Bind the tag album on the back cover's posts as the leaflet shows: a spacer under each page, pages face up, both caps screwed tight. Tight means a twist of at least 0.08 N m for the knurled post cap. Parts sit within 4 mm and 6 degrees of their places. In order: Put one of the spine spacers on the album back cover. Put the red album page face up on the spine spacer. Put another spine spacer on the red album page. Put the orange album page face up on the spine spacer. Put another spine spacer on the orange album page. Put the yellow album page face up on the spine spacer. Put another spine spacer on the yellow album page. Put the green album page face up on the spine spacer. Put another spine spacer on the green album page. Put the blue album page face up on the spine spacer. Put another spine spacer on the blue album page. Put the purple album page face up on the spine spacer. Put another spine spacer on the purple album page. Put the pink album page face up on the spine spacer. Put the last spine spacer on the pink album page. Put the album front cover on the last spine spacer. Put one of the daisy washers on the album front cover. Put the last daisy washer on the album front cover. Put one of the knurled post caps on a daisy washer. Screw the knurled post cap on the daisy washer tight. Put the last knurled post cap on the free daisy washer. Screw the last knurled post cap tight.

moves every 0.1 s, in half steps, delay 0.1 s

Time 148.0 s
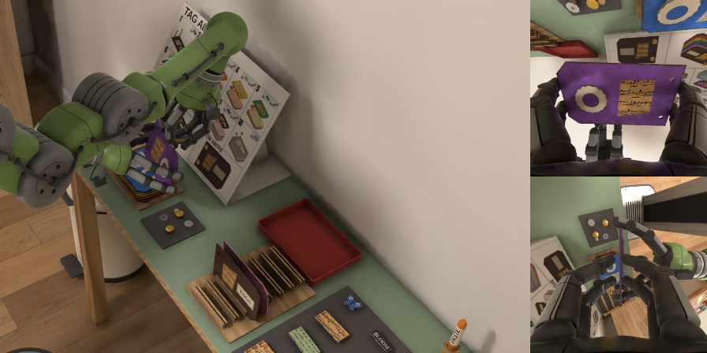C544 R480760533469594486416466459007t519489646i518511646m482512646r482488646e453700482 L469775541584541536460502592126t518582641i518417641m482417640r482583641e339745512

R551516415507492487500 L489506512488496523500
R555518409508490485500 L486510517484494528500
R556520411508490485500 L485512519483494533500
R556520411506492486500 L486510521483494533500
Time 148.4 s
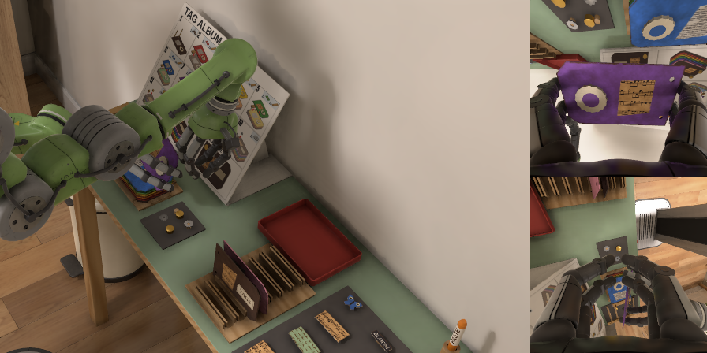C544 R491763516478597490416476452008t519489646i518512646m482512646r482488646e451706467 L466778544573559533456503590126t518582641i518417641m482417640r482583641e344745511

R556520411506492486500 L486510521483494533500
R556520411507492483500 L486512521483494533500
R556520411507492483500e488522447 L484512522484494535500e533504504
R553518414508490485500 L484510524484494535500e566504515
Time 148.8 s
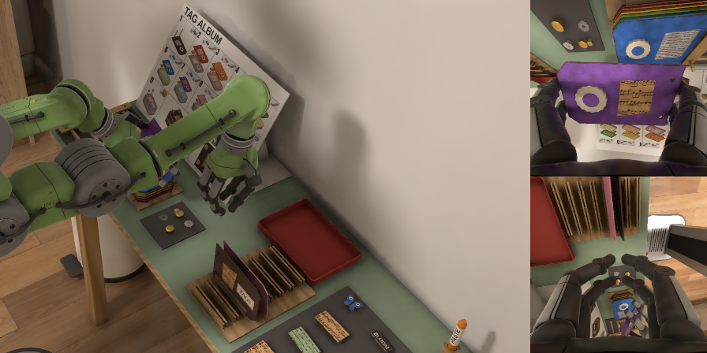C544 R504768497490599495416489446008t519488646i518512646m482512646r482488646e448712455 L462781549556579527452504588126t518582641i518417641m482417640r482583641e354746511

R544516427508490485500 L486512523482494535500i500504502
R534518443506492486500 L488512523481492533500
R528530456503496491500 L487512525483492533500
R520546464 L485512526484494535500
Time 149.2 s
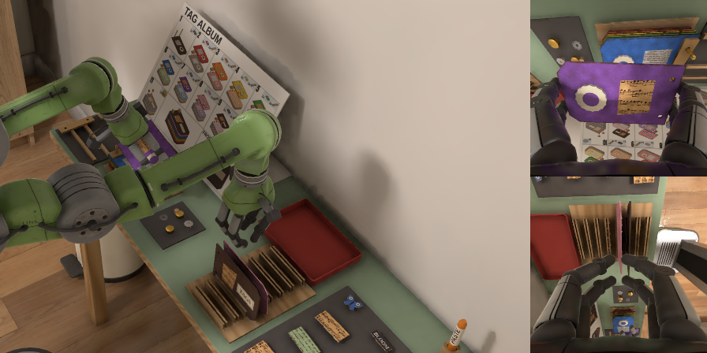C544 R514774483499600500419500441008t519488646i518512646m482512646r482488646e446717447 L458785554530594515447503584126t518582641i518417641m482417641r482582641e368745516

R512544479 L486512523482494535500r500494503
R504530492499500498500 L489510518483494533500
R499514498 L492508515483494533500m500506503
R496504499 L495506510484494530500
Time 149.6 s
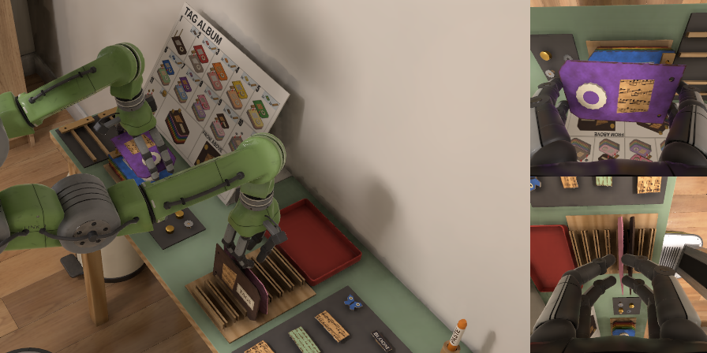C544 R516780481500600500419500441008t519488646i518512646m482512646r482488646e447720446 L456787557509600504443502582126t518582641i518417641m482417641r482582642e382741523

L492514513491496519500
L488526514496498508500
L488530510
L493526504
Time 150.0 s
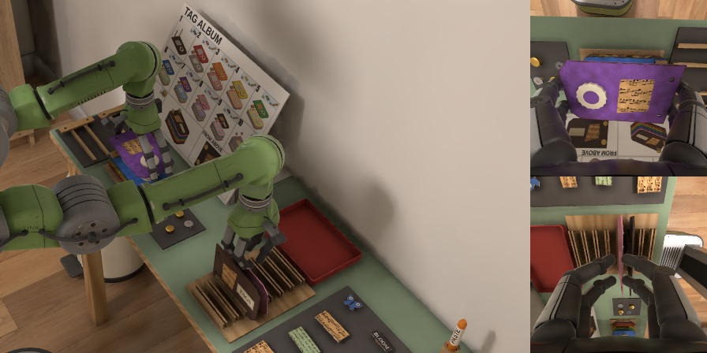C544 R515780481500600500419500441008t519488646i518512646m482512646r482488646e446720446 L454793560500600499441500581126t518582641i518417641m482418641r482582642e385740526

L496516501
hold
Lr500495503
Lr500495502
hold
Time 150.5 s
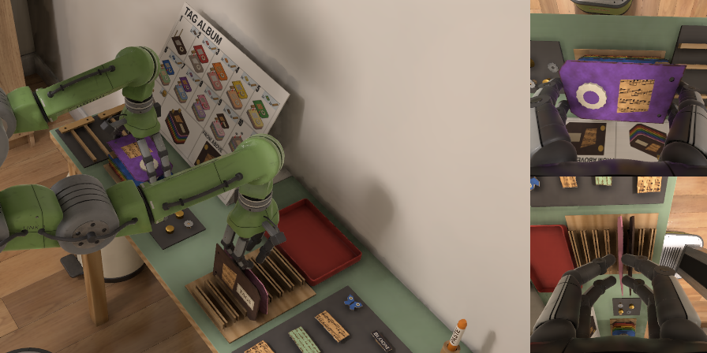C544 R515781481500600500419500441008t519488646i518512646m482512646r482488646e446720446 L454794560500600500441500581126t518582641i518417641m482418641r482582642e385740525

L498500501499500496500t500498501m500505502
L499502503497498490500
L497504503497498490500
L498506501
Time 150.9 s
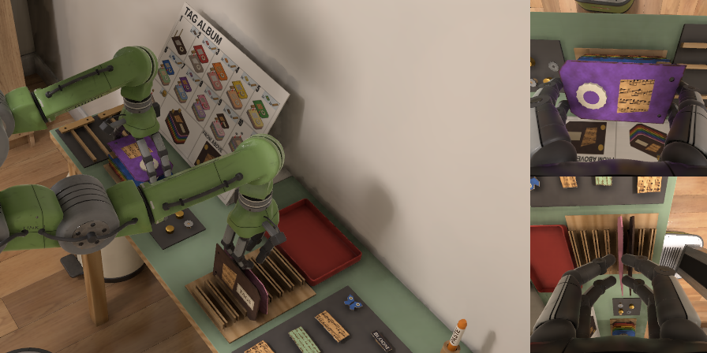C544 R515780481500600500419500441008t519488646i518512646m482512646r482488646e446720446 L454795560505600498441504580126t518582641i518417641m482418641r482582641e383741525

L497508499499500498500
L497508499
L498508501
L498508501
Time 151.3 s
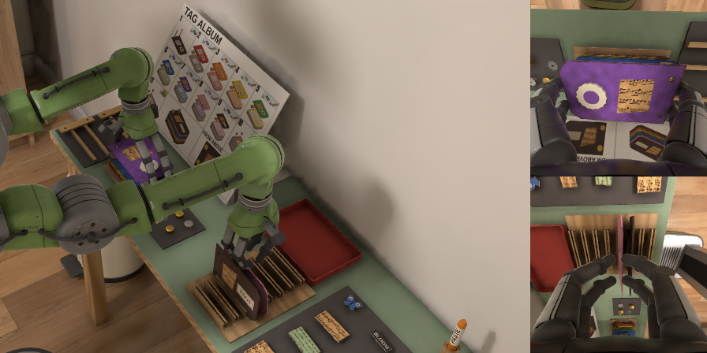C544 R515780481500600500419500441008t519488646i518512646m482512646r482488646e446720446 L454797560506600498441505580126t518582641i518417641m482418641r482582641e383742525

L497508499
L497506499
hold
hold
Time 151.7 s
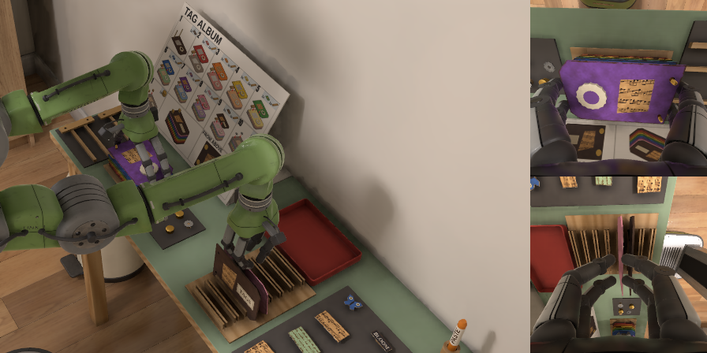C544 R515780481500600500419500441008t519488646i518512646m482512646r482488646e446720446 L454799561505600498441505580126t518582641i518417641m482418641r482582641e382742525

hold
L500504500
L499510498
L497510499
L498510501i500503501m500504502r500496502
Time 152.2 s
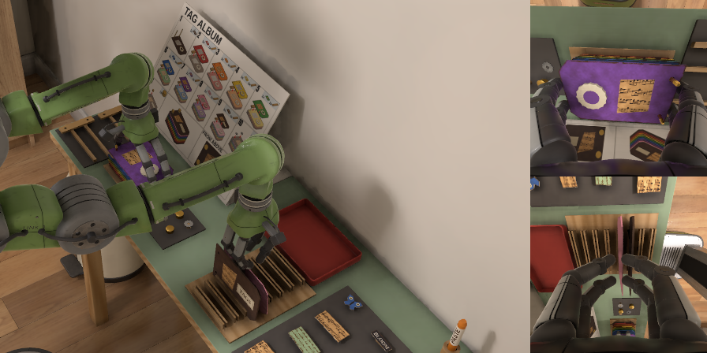C544 R515780481500600500419500441008t519488646i518512646m482512646r482488646e446720446 L454800560506600498441505580126t518582641i518417641m482418641r482582641e382742525

L498506501t500499500i500501500m500501500r500499500
Lt500501500i500499500m500499500r500501500
Lt500502499i500499499m500499499r500501499
Lt500503499i500498499m500498499r500502499
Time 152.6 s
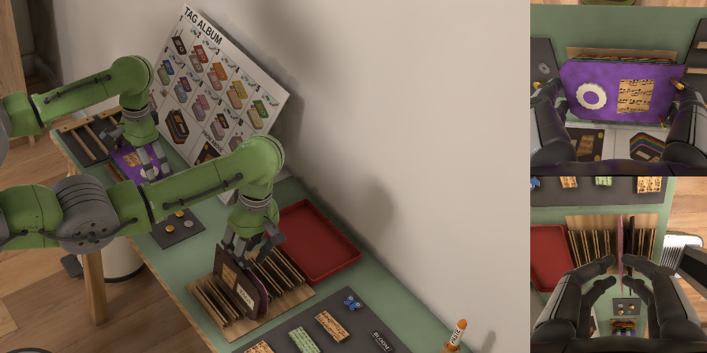C544 R515780481500600500419500441008t519488646i518512646m482512646r482488646e446720446 L454802561506600498441505580126t518583641i518416640m482416640r482583641e382742525

Lt500503498i500497498m500498498r500502498
Lt500502498i500498498
Lt500503498i500498498m500498499r500503498
Li500498499m500498499
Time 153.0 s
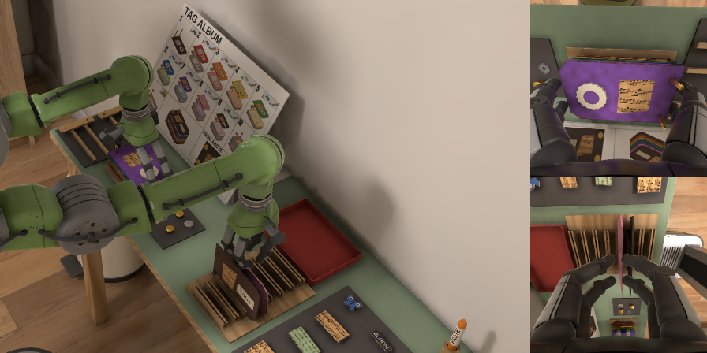C544 R515780481500600500419500441008t519488646i518512646m482512646r482488646e446720446 L454801561506600498441505580126t518586639i518414638m482414639r482585639e382742525

Lt500502499m500498499r500503499
Lm500498499r500502499
hold
Li500499500
hold
Lt500501500
L497496499
L497488499
L498474501
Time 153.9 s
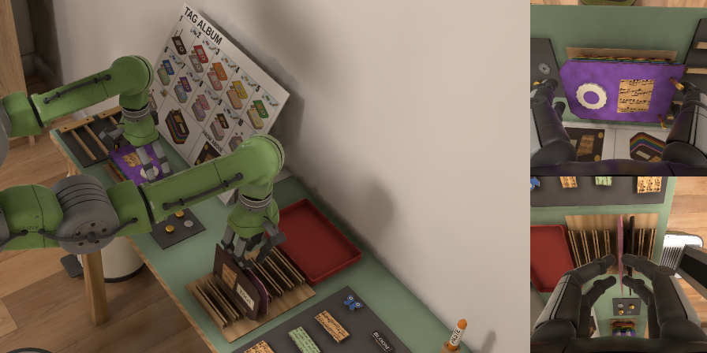C544 R515780481500600500419500441008t519488646i518512646m482512646r482488646e446720446 L454800560506600498441505580126t518589638i518411638m482412637r482588637e382742525

L495456504
L488444510t500495503i500505503m500502502r500497502
L468456531499500503500t500489507i500511507m500508506r500492506
L449474552t500486509i500514509m500512508r500488508
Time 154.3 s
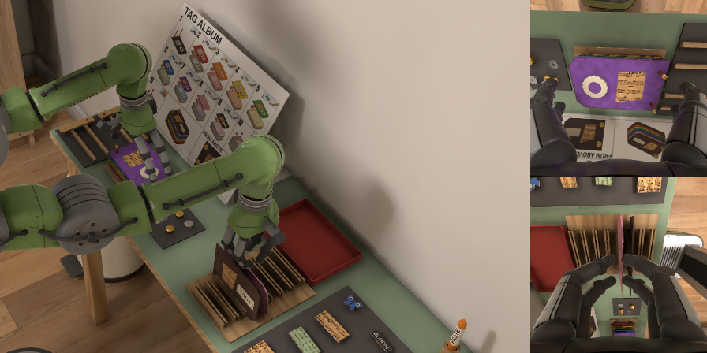C544 R515780481500600500419500441008t519488646i518512646m482512646r482488646e446720446 L451791564506600498441505580126t518584641i518415640m482414639r482586639e382741526

L438490562501500504500t500489506i500513506m500513507r500488507
L435498567t500491503i500514504m500514505r500486505
L436500564501500504500t500492500i500514501m500512502r500487502
L438500564t500495500i500512500m500510501r500489501
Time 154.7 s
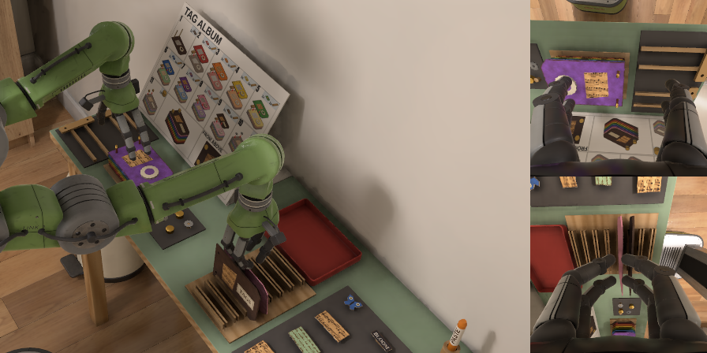C544 R515780481500600500419500441008t519488646i518512646m482512646r482488646e446720446 L437790578504600498441504580122t518570647i518433647m482430647r482570647e378741528

L438498564503500503500t500497500i500511500m500511500r500489500
L436498564t500496500i500511500m500512500r500488500
L438498562503500503500t500491500i500511500m500511500r500489500
L441500559t500490500i500511500m500512500r500488500
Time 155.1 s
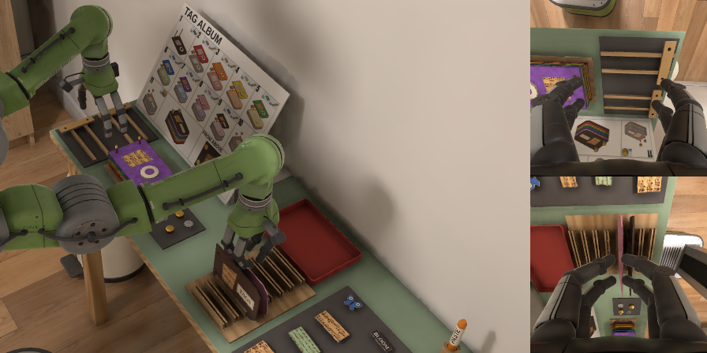C544 R515780481500600500419500441008t519488646i518512646m482512646r482488646e446720446 L425789590503600499441503581105t518565647i518445647m482442647r482557647e376740532

L451502549501500504500t500490500i500511500m500512500r500488500
L461508537501500504500t500491500i500512500m500512500r500488500
L471518528503500503500t500491500i500512500m500512500r500488500
L478528522t500491500i500512500m500512500r500488500
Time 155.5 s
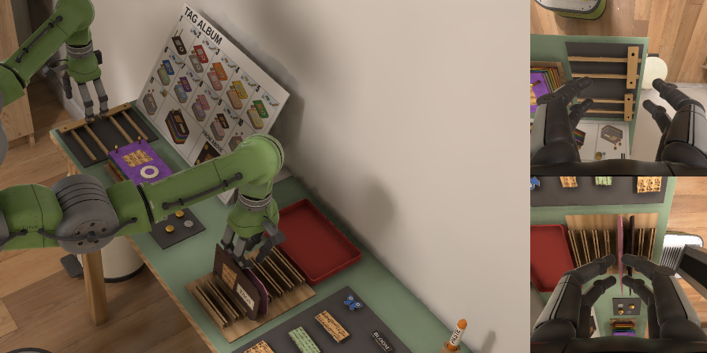C544 R515780481500600500419500441008t519488646i518512646m482512646r482488646e446720446 L414792601500600499441501581075t518551647i518460647m482458647r482542647e375740536

L485536513t500491500i500512500m500512500r500488500
L491538505t500490500i500512500m500512500r500488500
L496534499t500491500i500512500m500512500r500488500
L499526498t500489500i500506500m500512500r500488500
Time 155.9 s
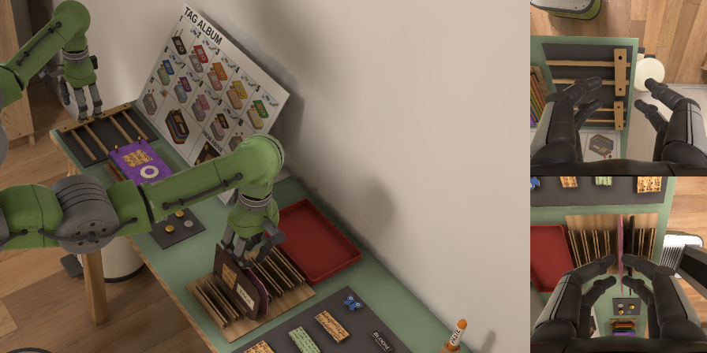C544 R515780481500600500419500441008t519488646i518512646m482512646r482488646e446720446 L412799603500600499441500581053t518541647i518472647m482470647r482530647e374742536

L499514498t500488500i500506500m500505500r500494500
Lt500488500m500505500r500495500
Lt500487500
Lt500497499i500506499m500507499r500493499
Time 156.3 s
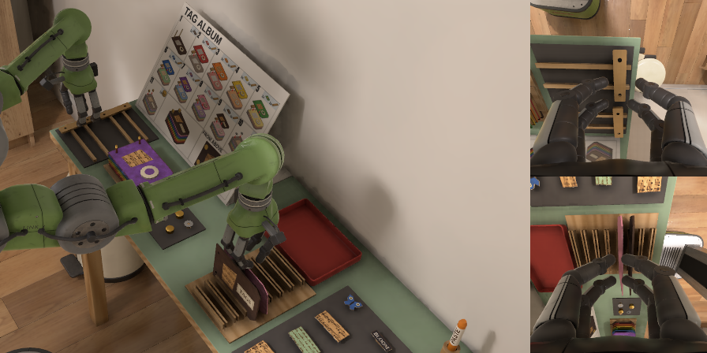C544 R515780481500600500419500441008t519488646i518512646m482512646r482488646e446720446 L412802603500600500441500581030t518525647i518479647m482479647r482521647e374742536

Lt500498500i500503500m500502500r500498500
Lt500498500i500501500
Lt500494499i500504499m500504499r500496499
Lt500498500i500499500m500501500r500501500
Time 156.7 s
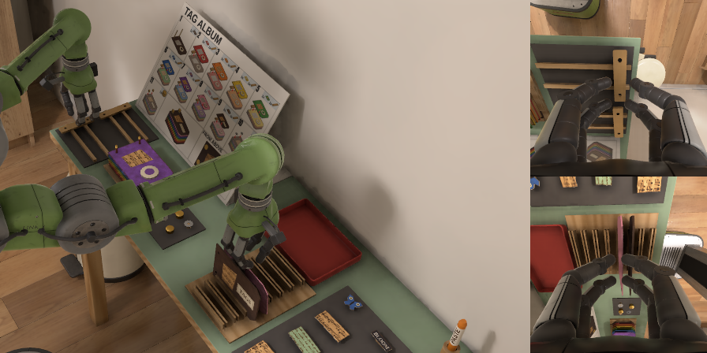C544 R515780481500600500419500441008t519488646i518512646m482512646r482488646e446720446 L412802603500600500441500581023t518521647i518482647m482482647r482518647e374742536

Lt500499499i500502499m500502499r500499499
Lt500499500i500498500m500498500r500502500
hold
Lm500498501
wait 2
R495508497 L498504501t500502500i500498500m500498500r500503500
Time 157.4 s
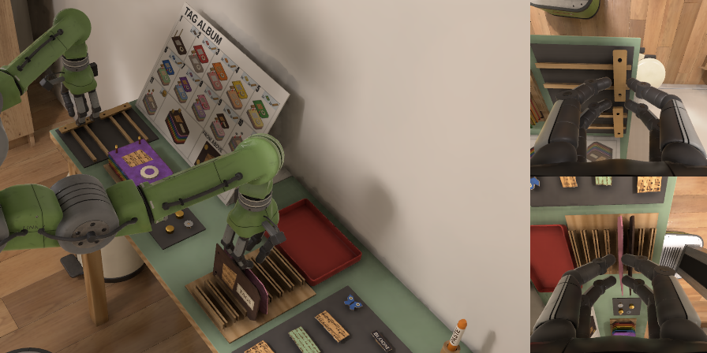C544 R515780481500600500419500441008t519488646i518512646m482512646r482488646e446720446 L412802603500600500441500581021t518519646i518482646m482481647r482518646e374742536

R492518494 L498510501500498500500
R490524495 L498512501500496500500
R492524496 L500512500499496498500
R495524497 L499514498
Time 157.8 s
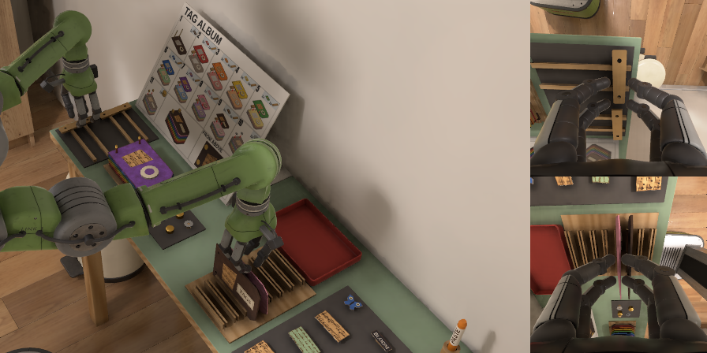C544 R514785481500600500419500441008t519488646i518512646m482512646r482488646e445723446 L412805604500600500439500579024t518521646i518480646m482480647r482520646e374742536

R497518497 L497512499
R497510499 L497510499
L499508498
Ri500501501
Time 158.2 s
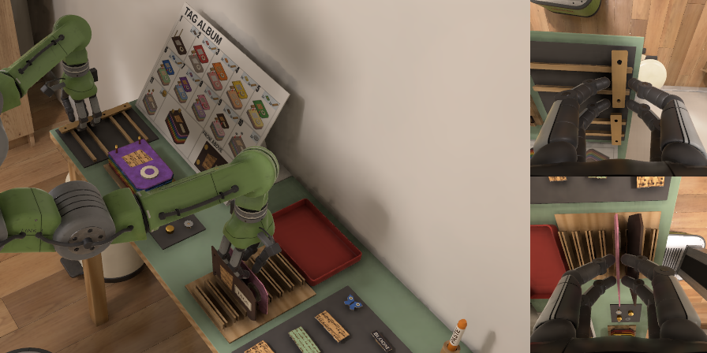C544 R514788481500600500419500441007t519488646i518511646m482511646r482488646e445723446 L412808604500600499439501579025t518521646i518480646m482480647r482521646e374742536

R497502497
Rt500502501i500499501m500499501r500502501 Lt500498500i500502500m500503500r500498500
Rt500504500i500496500m500497500r500504500 L499500498t500496500i500504500m500505500r500496500
Rt500505500i500496500m500496500r500504500 Lm500505500
